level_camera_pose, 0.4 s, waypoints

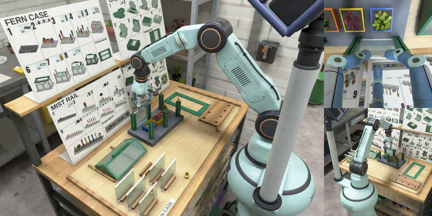R -103 656 965, -6 100 4, -92 -4 -38, 29, tips 0 -23 146, 20 11 147, -20 11 147. Base. Camera 810, 0 57 82, 100 0 0
R474664491494600504408496462029t500500500i500500500m500500500 B500500500

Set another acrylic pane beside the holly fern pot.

R478654475496600504408498461040t500495500i505503500m496503500
